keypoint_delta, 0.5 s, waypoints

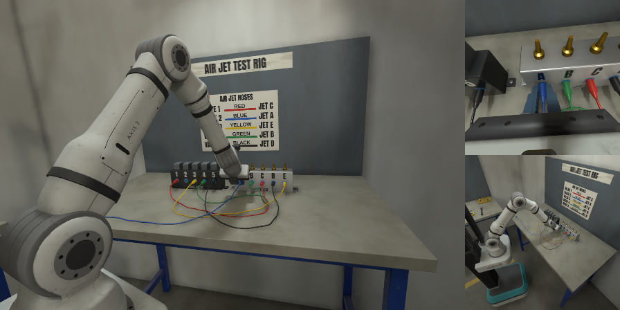R 12 319 929, 20 66 73, 96 0 -26, 13. Base. Camera 370, -1 21 98, 100 6 0

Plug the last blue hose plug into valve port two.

R500485490475500505513500498
